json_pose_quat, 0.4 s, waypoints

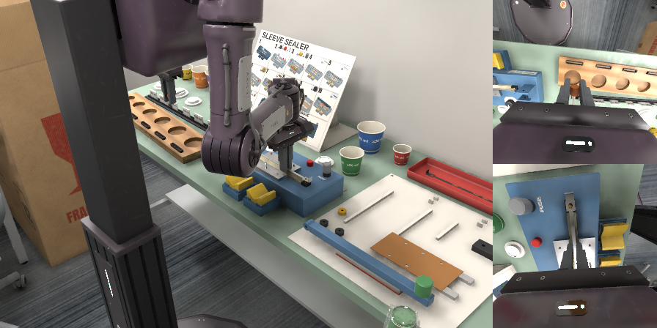R 329 -88 81, 0 0 -100, -100 6 0, 5. L 248 295 190, 0 0 -100, 5 100 0, 17. Base. Camera -479 -870 779, 56 65 -52, 73 -68 -6
{"right": {"position": [0.329, -0.088, 0.081], "rotation": [0.002, 0.685, -0.729, 0.001], "gripper": 0.005}, "left": {"position": [0.248, 0.295, 0.190], "rotation": [0.002, -0.027, -1.000, 0.002], "gripper": 0.017}, "base": [0.000, 0.000, 0.000]}

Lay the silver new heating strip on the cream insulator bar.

{"right": {"position": [0.330, -0.089, 0.079], "rotation": [0.000, 0.685, -0.728, 0.001], "gripper": 0.000}, "left": {"gripper": 0.000}}
